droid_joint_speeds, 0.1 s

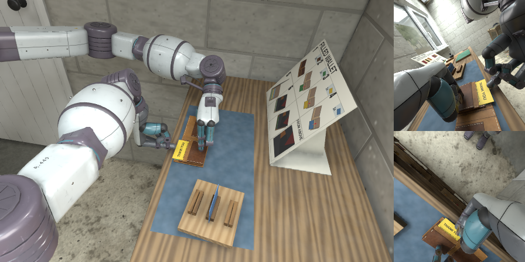R joints 126 12 -97 100 -114 79 92, 763 155 21, 87 4 -50, -50 7 -86, 0, tips 30 54 100, 26 60 154, 8 54 93. L joints 114 40 -79 68 135 -68 -73, 863 145 30, -3 -34 -94, -2 94 -34, 0, tips 30 -55 100, 26 -60 154, 8 -54 94. Torso joints 280. Base. Camera 817 -443 632, 3 74 -67, 100 1 5

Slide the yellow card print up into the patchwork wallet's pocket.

[0.00, 0.00, 0.01, -0.03, 0.01, 0.00, -0.03, 1.00, 0.000, 0.000, 0.000, 0.000, 0.000, 0.000, 0.000, 0.000, 0.000, 0.00, 0.00, 0.00, 0.00, 0.00, 0.00, 0.00, 1.00, 0.000, 0.000, 0.000, 0.000, 0.000, 0.000, 0.000, 0.000, 0.000, 0.000, 0.000, 0.000, 0.00]
